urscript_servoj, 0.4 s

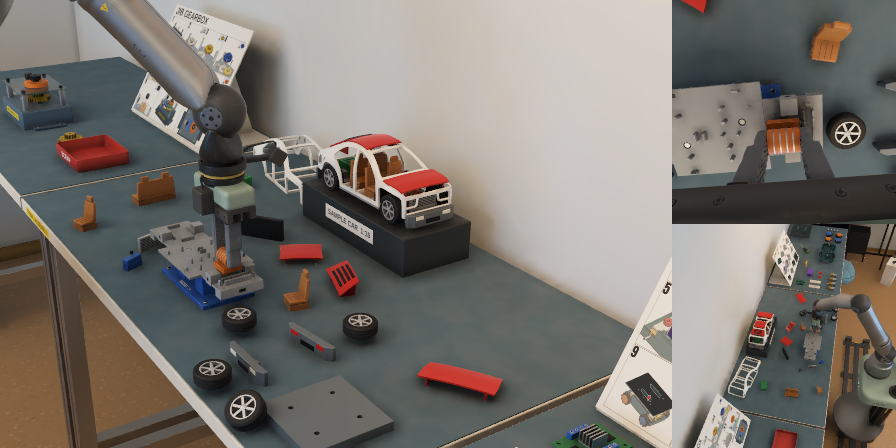R joints 2 29 -31 112 21 44 -45, 459 -215 86, 0 -1 -100, -1 -100 1, 31. Torso joints 525. Base. Camera -83 -1351 671, 50 77 -39, 84 -54 0
servoj([0.0382, 0.5089, -0.5385, 1.9518, 0.3626, 0.7705, -0.7782])
rq_move(184)
set_torso([0.525])
set_base([0.000, 0.000, 0.0000])

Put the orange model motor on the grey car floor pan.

servoj([0.0519, 0.5314, -0.5234, 1.9555, 0.3769, 0.7476, -0.7924])
rq_move(254)
